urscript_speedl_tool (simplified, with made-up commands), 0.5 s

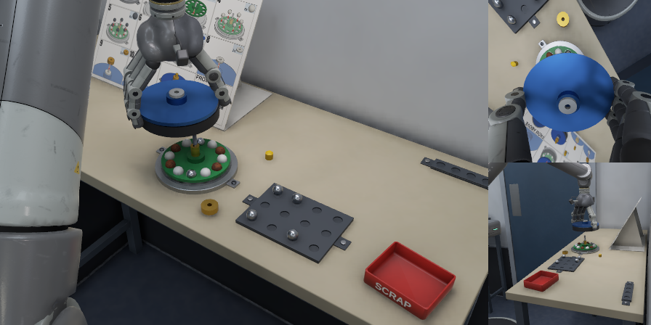R -127 559 899, 0 100 0, -96 0 -26, 150, tips 0 -92 176, 30 75 179, 0 81 179, -30 75 178. Camera 701, 0 61 79, 100 0 0

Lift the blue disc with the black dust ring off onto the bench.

speedl(in_tool([-0.138, 0.154, 0.104, 0.00, 0.00, 0.00]), a=5)
rq_move(30)
set_thumb([0.000, 0.000, 0.000])
set_index([0.000, 0.000, 0.000])
set_middle([0.000, 0.000, 0.000])
set_ring([0.000, 0.000, 0.000])
